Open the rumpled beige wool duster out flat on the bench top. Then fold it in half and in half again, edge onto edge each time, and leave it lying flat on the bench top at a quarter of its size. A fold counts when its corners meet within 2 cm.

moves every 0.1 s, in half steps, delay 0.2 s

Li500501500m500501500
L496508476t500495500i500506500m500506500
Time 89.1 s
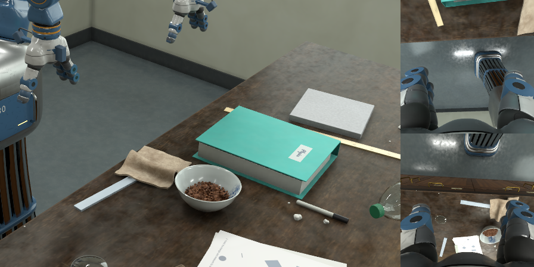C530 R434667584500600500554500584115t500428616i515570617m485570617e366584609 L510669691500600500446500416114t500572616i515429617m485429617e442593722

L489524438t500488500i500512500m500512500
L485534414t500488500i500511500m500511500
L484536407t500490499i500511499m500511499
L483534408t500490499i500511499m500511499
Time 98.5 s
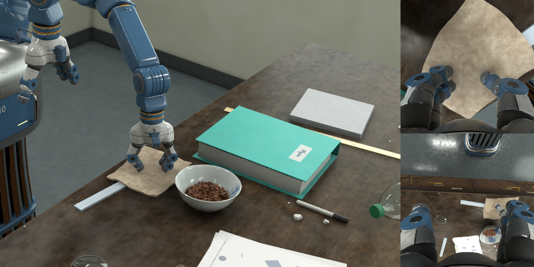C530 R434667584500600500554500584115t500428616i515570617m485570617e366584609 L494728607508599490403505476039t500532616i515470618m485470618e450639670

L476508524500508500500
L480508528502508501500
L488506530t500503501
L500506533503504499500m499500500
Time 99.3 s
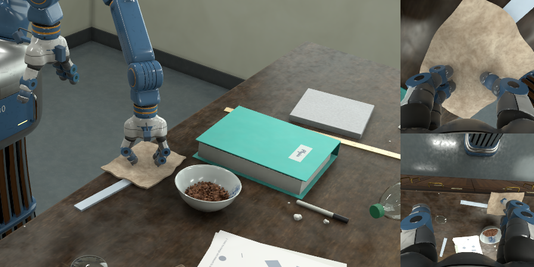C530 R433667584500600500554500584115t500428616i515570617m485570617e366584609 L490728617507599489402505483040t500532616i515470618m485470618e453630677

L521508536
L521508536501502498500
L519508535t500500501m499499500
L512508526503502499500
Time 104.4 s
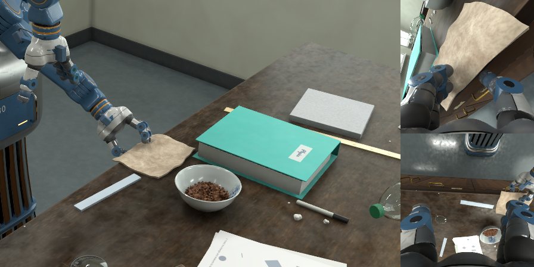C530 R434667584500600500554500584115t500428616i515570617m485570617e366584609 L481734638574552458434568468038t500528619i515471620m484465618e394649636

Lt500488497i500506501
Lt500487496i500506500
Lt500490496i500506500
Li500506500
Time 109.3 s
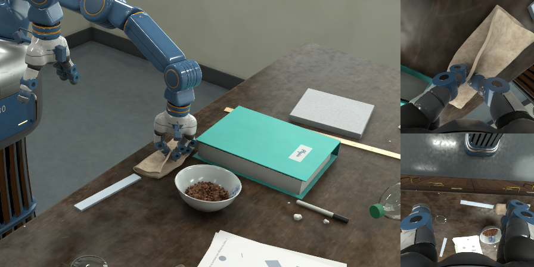C530 R434667584500600500554500584115t500428616i515570617m485570617e366584609 L506727623495600503401496487009t500511615i516493619m484465618e454652673

L501490498499500497500t500525499i498465493m500502500
L501488498499500497500t500513500i500480499
L503482497499500497500t500503500i500492501
L503474497499500497500i500501503
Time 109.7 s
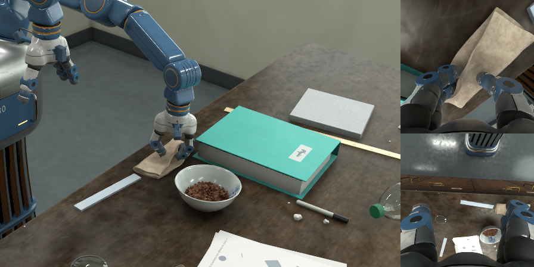C530 R434667584500600500554500584115t500428616i515570617m485570617e366584609 L506725623497600502401497487038t500532615i515471615m484471618e455649673

L503466499497500497500
L500464500
L499466502499508497500
L497470503499518497500
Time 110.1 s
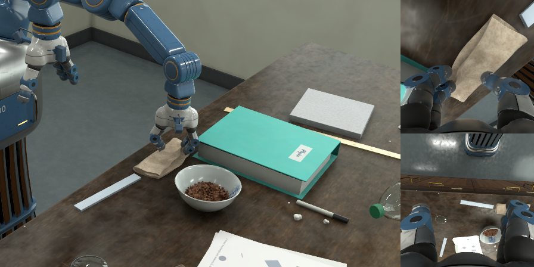C530 R434667584500600500554500584115t500428616i515570617m485570617e366584609 L507719622499600501401499487041t500533616i515469618m484469618e455643675

L493468506498530499500
L491468509498542499500
L493470510500548500500
L493472510500548500500
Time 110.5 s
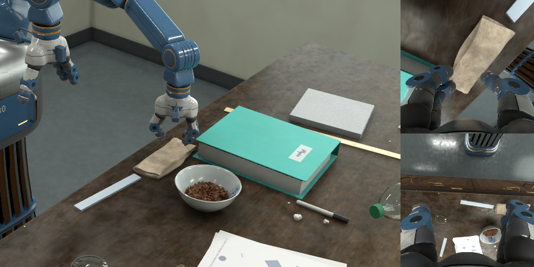C530 R434667584500600500554500584115t500428616i515570617m485570617e366584609 L506712623500600500400500505040t500532616i515469618m484469618e455635678

L493474510500548500500
L491476509500548500500
L493476510500546500500
L494476508500546500500e504486520
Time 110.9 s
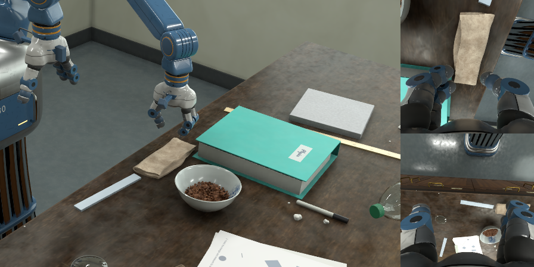C530 R434667584500600500554500584115t500428616i515570617m485570617e366584609 L505706625500600499409501541040t500532616i515469618m484469618e456630682

L492478507502548501500e503490517
L494478508502544501500
L496486505500526500500
hold
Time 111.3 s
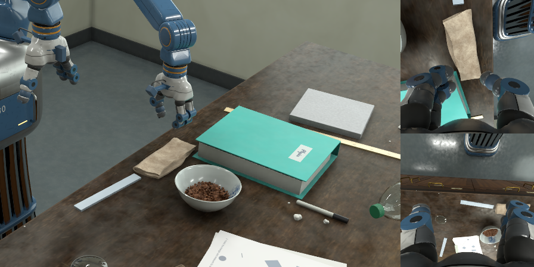C530 R434667584500600500554500584115t500428616i515570617m485570617e366584609 L503702627500600500430500571040t500532616i515470618m484469618e456626686

hold
L499500502500500500500
hold
hold
hold
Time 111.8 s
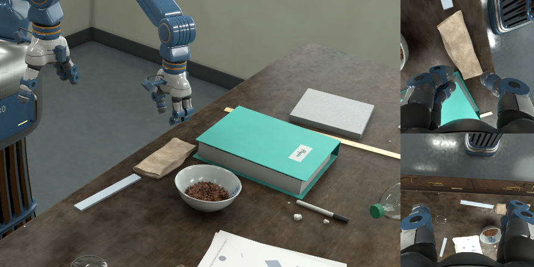C530 R434667584500600500554500584115t500428616i515570617m485570617e366584609 L503701628500600500435500576040t500532616i515470618m484469618e456626686

L499508497500484500500t500496501i500506500m500506500
L498520495501468498500
L498524495499464497500t500495500i500506499m500506499
L498524495498464499500t500498499i500502499m500502499
L500522496500464500500t500496499i500504499m500504499
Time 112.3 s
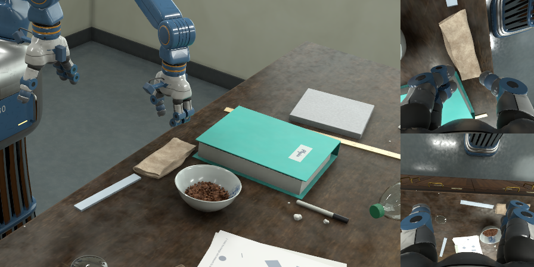C530 R434667584500600500554500584115t500428616i515570617m485570617e366584609 L503703627501600500424501565033t500530616i515474618m484473618e456627685

L499522497500464500500i500501500m500502500
L498522495499464497500i500502499
L498524495499464497500t500495498i500504498m500504498
L497524497500464500500t500500501i501500500m500501500
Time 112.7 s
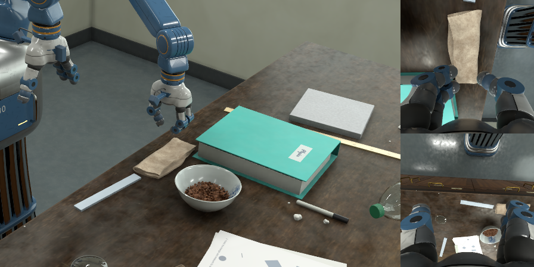C530 R434667584500600500554500584115t500428616i515570617m485570617e366584609 L503709626501600500409501542027t500526615i515476617m484476617e456629682

L500522496500464500500t500498499i500502500m500502499
L500522496501464498500t500497498i500503499m500503499
L498524495499464497500t500501501i500499501m500498501
L498524495498464499500
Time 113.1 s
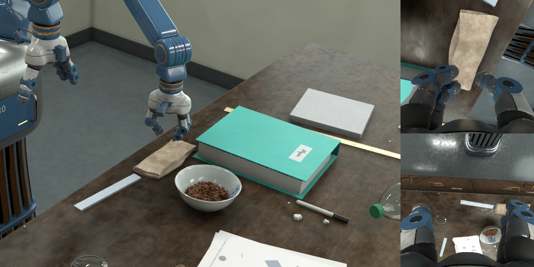C530 R434667584500600500554500584115t500428616i515570617m485570617e366584609 L503714625502600500401502515023t500524615i515478616m484478616e455632679

L497524497500464500500
L499524497500464500500
L500524496499466497500
L499524497499472497500i500499500
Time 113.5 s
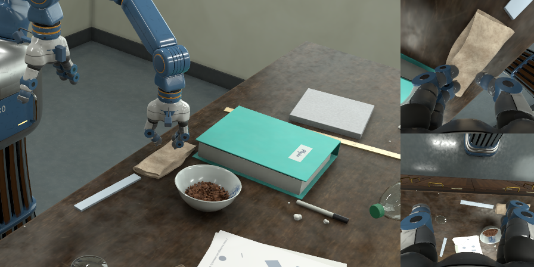C530 R434667584500600500554500584115t500428616i515570617m485570617e366584609 L502720623503600501401503486025t500525616i515477617m484477617e454635677

L499520497500480500500
L499518497500490500500
L498518499
L492516503500506500500
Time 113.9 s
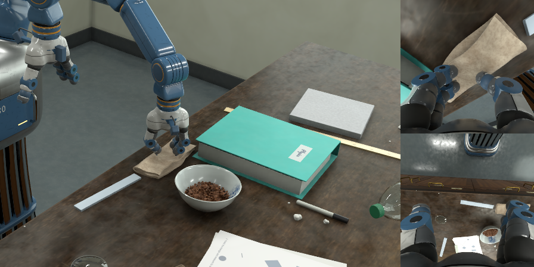C530 R434667584500600500554500584115t500428616i515570617m485570617e366584609 L502725623503600501405503468026t500525616i515477617m484476617e454639675

L484512506500516500500e506494511
L477506507500526500500
L472504507500532500500
L474504508500536500500m501500500
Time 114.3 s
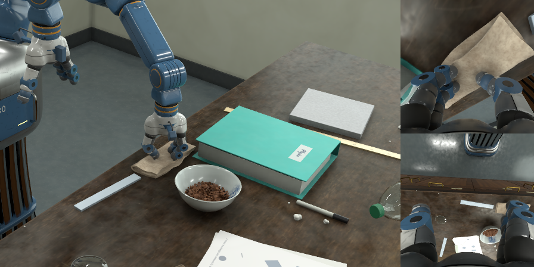C530 R434667584500600500554500584115t500428616i515570617m485570617e366584609 L500728623504600501403504475025t500524616i515476617m484476617e455637676

L480502506500538500500
L485502504502538501500t500502501
L488504503502538501500t500503501
L489504504500538500500
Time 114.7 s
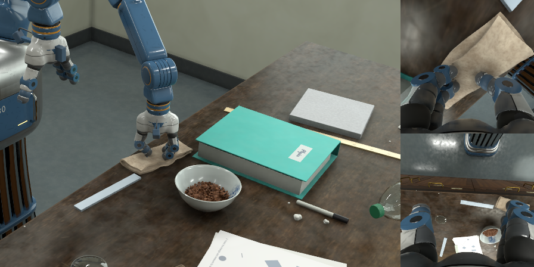C530 R433667584500600500554500584115t500428616i515570617m485570617e366584609 L496728624504600500400504502025t500524615i515476617m485476617e455634679

L491502505500538500500
L494504504502536501500t500503501m500501500
L497504503500536500500t500503501
L497502501500538500500
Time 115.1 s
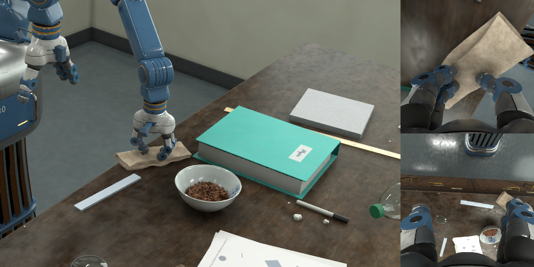C530 R433667584500600500554500584115t500428616i515570617m485570617e366584609 L494728625504600499405504530025t500524616i515476617m485476617e456633680

L499504502500538500500t500503501
L502504501500538500500
L502504501502538501500m500499500
L504504502502538501500i501500501
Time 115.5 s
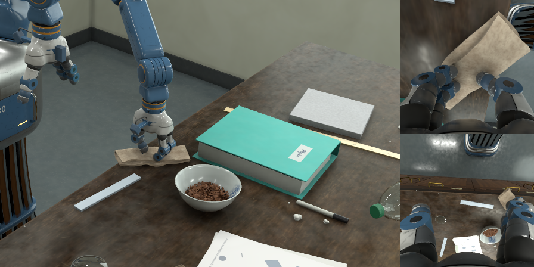C530 R433667584500600500554500584115t500428616i515570617m485570617e366584609 L493728624503600498417504555026t500525616i515476617m485477617e457633682

L504504500500538500500
L506504501500536500500
L506504501500536500500
L506504501500538500500t500501500m500498500
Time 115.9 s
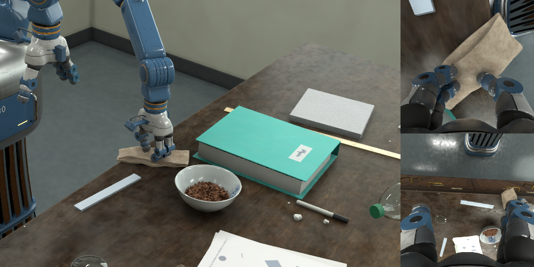C530 R433667584500600500554500584115t500428616i515570617m485570617e366584609 L494728624502600498435503576026t500526616i515477618m485477617e458635683

L507504499501538498500m500498501e507516508
L510504498501538498500
L512504499500538500500t500500501i501499500
L512504497500538500500
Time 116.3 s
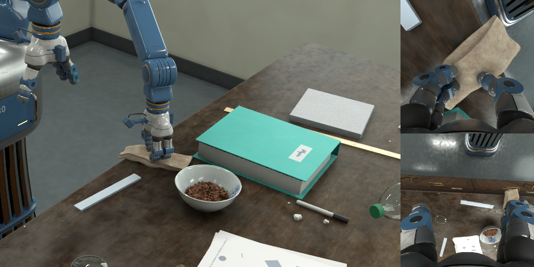C530 R433667584500600500554500584115t500428616i515570617m485570617e366584609 L495728624502600497459503591027t500526616i515477618m485476617e459638684

L511504496500534500500i500499500
L507504499500522500500
hold
hold
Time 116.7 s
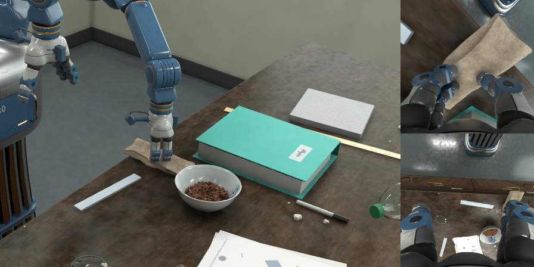C530 R433667584500600500554500584115t500428616i515570617m485570617e366584609 L497728623501600497484503599026t500525616i516477617m485476618e459641684

L502484501t500503500i500496500m500497500
L499466502498496499500t500510500i500489500m500491500
L490468508492480498500t500514500i500487500m500488500
L480478515488464497500t500509500i500490500m500491500
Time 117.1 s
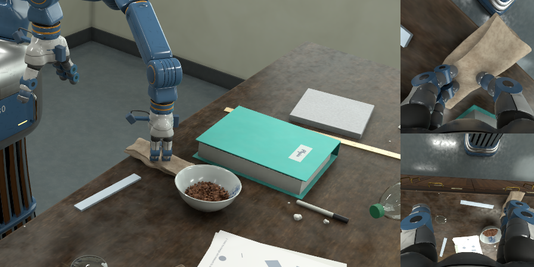C530 R434667584500600500554500584115t500428616i515570617m485570617e366584609 L498725623501600497485503599029t500527616i516475617m485475618e459638685

L476482520486454498500i500495500
L476486520484452497500
L476488518484452497500
L475486517486452498500
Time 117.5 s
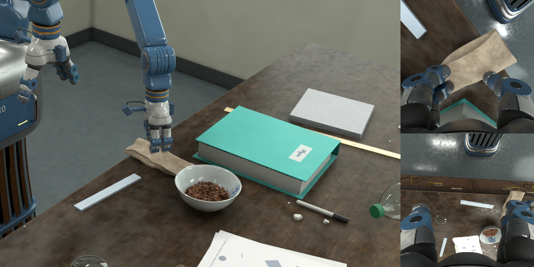C530 R434667584500600500554500584115t500428616i515570617m485570617e366584609 L494721626505599489458512590049t500537616i516465618m485465618e459626692

L475486517486452498500
L475486517486452498500
L476488518486452498500e470450497
L476488518484452497500
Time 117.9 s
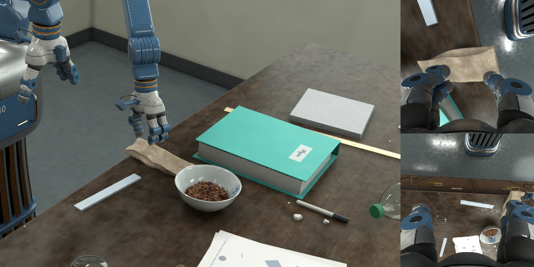C530 R434667584500600500554500584115t500428616i515570617m485570617e366584609 L488718630513597480429523567050t500537616i516465618m485465618e454614694

L475488517484452497500
L475488517486452498500
L475488517486452498500
L474488519486452496500
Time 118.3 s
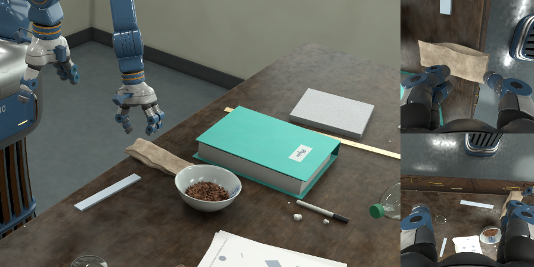C530 R434667585500600500554500584115t500428616i515570617m485570617e366584609 L483716634524594475411531533050t500537616i516465618m485465618e443603688

L474488519486452496500
L477486516486456496500
L489490510492472498500
hold
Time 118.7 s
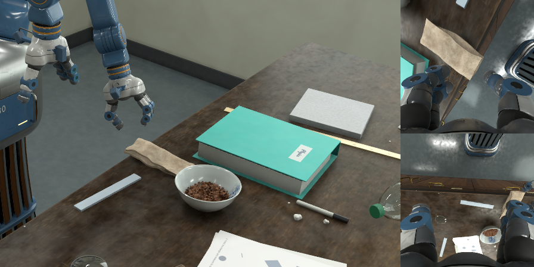C530 R433667584500600500554500584115t500428616i515570617m485570617e366584609 L477713638535591476406535496050t500537616i516465618m485465618e423597671

hold
hold
hold
hold
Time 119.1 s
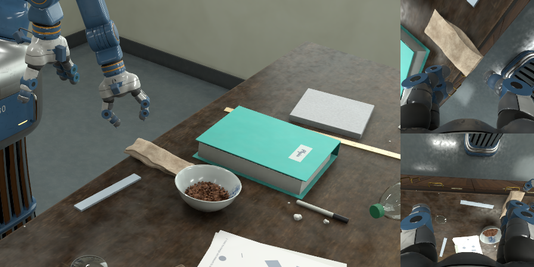C530 R434667585500600500554500584115t500428616i515570617m485570617e366584609 L476712639537590476407535487050t500537616i516465618m485465618e422596671

hold
L496518505490504484500e442534429
L495532506479508468500
L498528504477510459500
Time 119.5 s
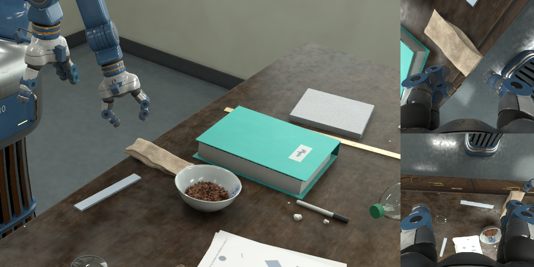C530 R434667585500600500554500584115t500428616i515570617m485570617e366584609 L476713639538589475407536487050t500537616i516465618m485465618e417599664

L501530507477510459500
L503534512476512460500
L503538512476512462500e475632444
L499540506481508469500
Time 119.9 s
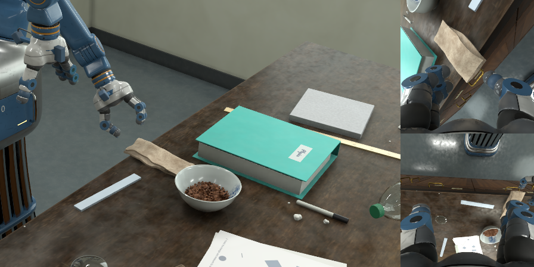C530 R433667584500600500554500584115t500428616i515570617m485570617e366584609 L475720640559569458420559486050t500537616i516465618m485464618e402624643

L499538502488506479500
L503536499492502488500
L505534498497500497500
L511522490
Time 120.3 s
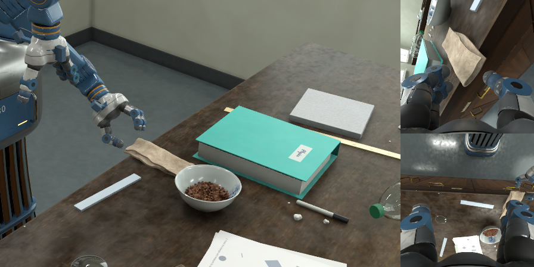C530 R433667584500600500554500584115t500428616i515570617m485570617e366584609 L476729642568550447433572483050t500537616i516465618m485464618e401644638

L516510485e506510501
L520502485e508502502
L520500485e510498502
L513498491e502502501
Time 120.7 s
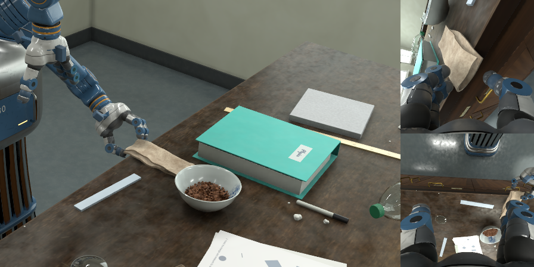C530 R433667584500600500554500584115t500428616i515570617m485570617e366584609 L479733639568550446433572482050t500537616i516465618m485464618e403647638

hold
hold
hold
hold
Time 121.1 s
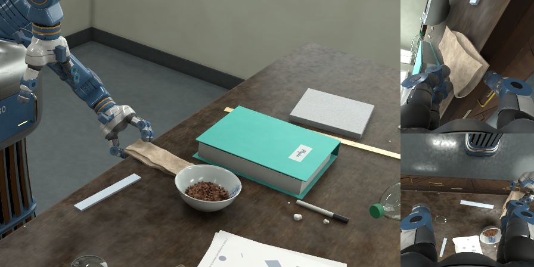C530 R434667584500600500554500584115t500428616i515570617m485570617e366584609 L481733637568550446433572482050t500537616i516465618m485465618e403647638

Lt500491500i500508500
Lt500493503i500506502
Lt500493502i500506501
Lt500493502i500506501
Lt500491500i500506501
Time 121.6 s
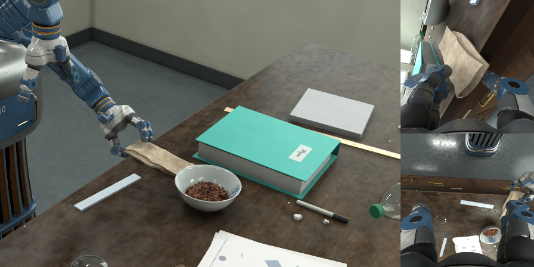C530 R434667584500600500554500584115t500428616i515570617m485570617e366584609 L481733637568550446433572482042t500532618i516469619m485465618e403647638

Lt500489499i500506501
Lt500488497i500506500
Lt500488496i500506500
Lt500488496i500506500
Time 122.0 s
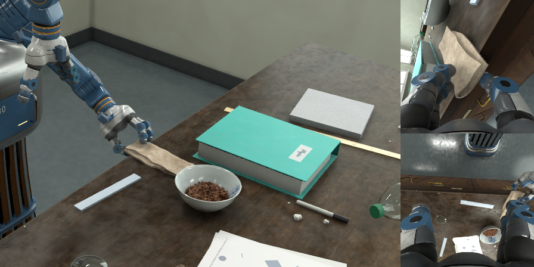C530 R434667584500600500554500584115t500428616i515570617m485570617e366584609 L481733637568550446433572482029t500522618i516475620m485465618e403647638

Li500506500
Li500506500
Li500506500
Li500506499
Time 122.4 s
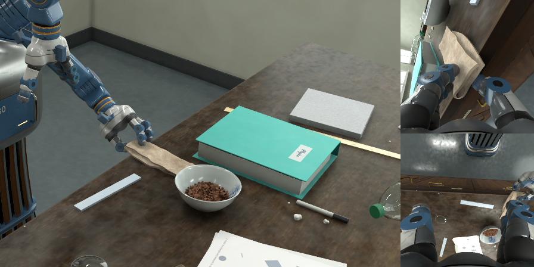C530 R434667584500600500554500584115t500428616i515570617m485570617e366584609 L481733637568550446433572482014t500510614i516481620m485465618e403647638

Li500506499
Li500506499
L500498500i500506499
L502484496508500510500i500506498
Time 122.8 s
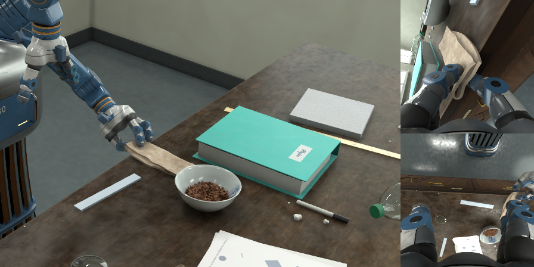C530 R434667584500600500554500584115t500428616i515570617m485570617e366584609 L481733637568550446433572482010t500509614i516486620m485465618e403647638

L505466494518500524500i500506498
L508460493521500530500i500506498
L510460493521500530500
L510462492523500531500i499506498
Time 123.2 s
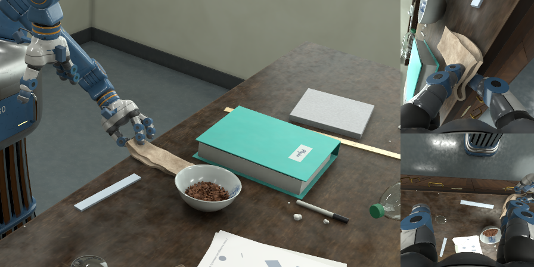C530 R433667584500600500554500584115t500428616i515570617m485570617e366584609 L482727636560564452423563489010t500509615i516489620m485465618e406631642

L512466488524502529500i499507498e554406565
L517472488520502524500i499508497e562424571
L514480489518500524500e579438585
L511486490517500521500
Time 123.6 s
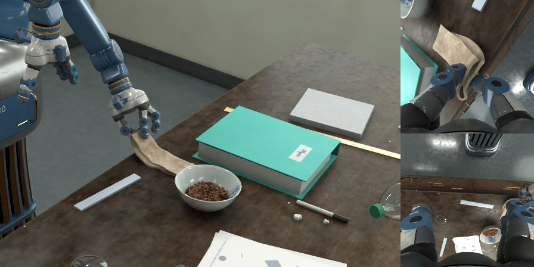C530 R433667584500600500554500584115t500428616i515570617m485570617e366584609 L485720634544582464412547499010t500511616i516491620m485465618e418611655

L510500489515502516500
L511500490510502511500
L522478490e592518611
L522474490505500504500e557520573
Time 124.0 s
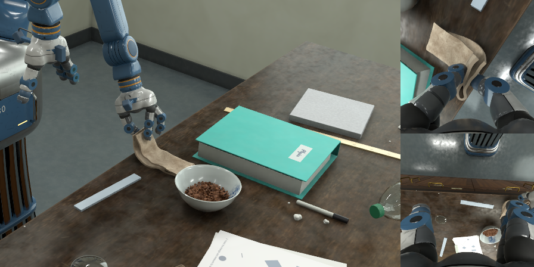C530 R434667584500600500554500584115t500428616i515570617m485570617e366584609 L488719631533590474407535503010t500511616i516491620m485464618e442607680

L514484489507500508500
L514496484508500510500
L530500474506500511500
L542504467505502509500
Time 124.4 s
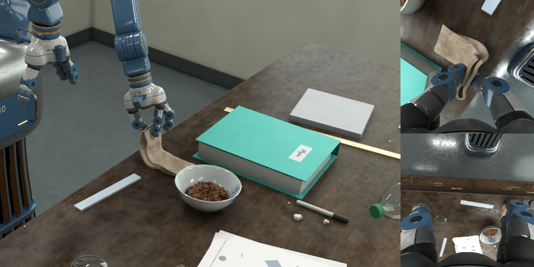C530 R433667584500600500554500584115t500428616i515570617m485570617e366584609 L493715628529593478405531504010t500511616i516491620m485464618e452612691

L544510467500502500500
L538516471494500493500
L529518476492500490500
L525522479492500490500
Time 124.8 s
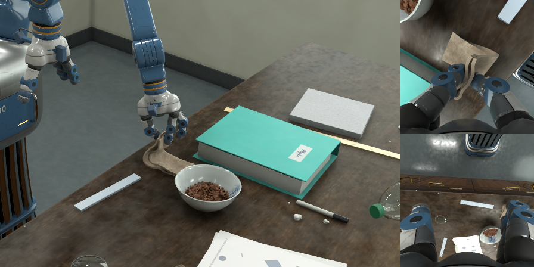C530 R434667584500600500554500584115t500428616i515570617m485570617e366584609 L502717621527594478404529505010t500511616i516491620m485464618e456622689

L523524484493500490500
L517526488493500492500
L513526491
L507520494497500497500
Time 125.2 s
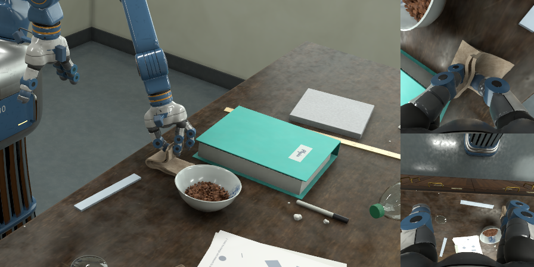C530 R434667584500600500554500584115t500428616i515570617m485570617e366584609 L507722618534590473407536503010t500511615i516491620m485464618e456627685

L503508497
hold
hold
Li499499500
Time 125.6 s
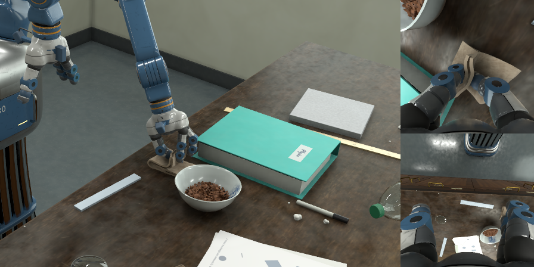C530 R434667584500600500554500584115t500428616i515570617m485570617e366584609 L509725617535590472407537503010t500511615i516491620m485464618e456629683

Li499494502
Li499494502
Li499494502
Li499494502
Li499494501
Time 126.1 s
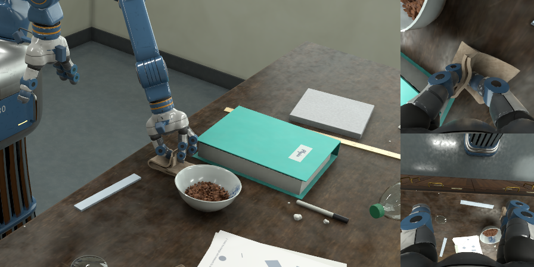C530 R434667584500600500554500584115t500428616i515570617m485570617e366584609 L509725617535589472407537503011t500509614i516486622m485464618e456629683

Li500494501
Li500494501
Li500494501
Li500494501
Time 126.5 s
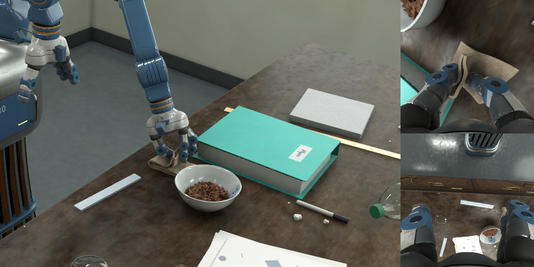C530 R434667584500600500554500584115t500428616i515570617m485570617e366584609 L509725617535590472407537503013t500508614i515480623m485464618e456629683

Li500494501
Li500494500
Li500494500
Li500494500
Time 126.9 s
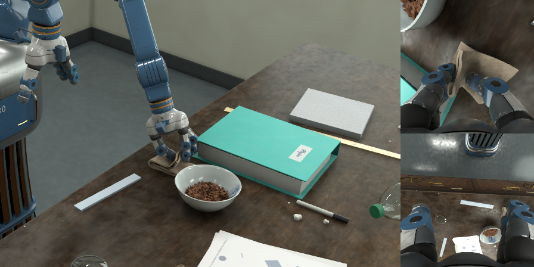C530 R434667584500600500554500584115t500428616i515570617m485570617e366584609 L509725617535590472407537503016t500508614i515474624m485464618e456629683

Li500494500
L500496500t500509501i500510493m500511500
L500476500t500523502i500506493
L499454502502500501500t500524502i500499495m500503500
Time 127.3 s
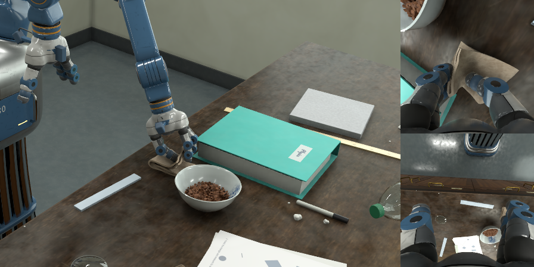C530 R434667584500600500554500584115t500428616i515570617m485570617e366584609 L509725617535590472407537503019t500508614i515468624m485465618e456629683

L495436502507500508500t500523500i500489497m500493499
L490426502514500517500t500517500i500486499m500487499
L488420503520500524500t500512500i500488500
L485418504522500528500m500493500
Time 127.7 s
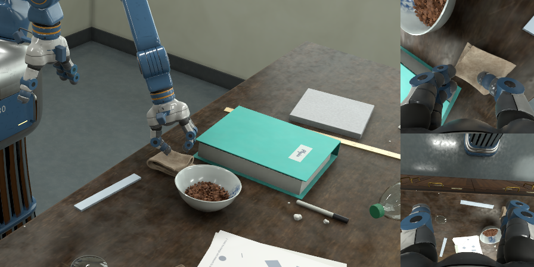C530 R433667584500600500554500584115t500428616i515570617m485570617e366584609 L508714617531592476406533504041t500533616i515470618m485468618e456624687

L483416503521500530500i500495500
L483422503520500527500
L488452501514500517500
L496484500
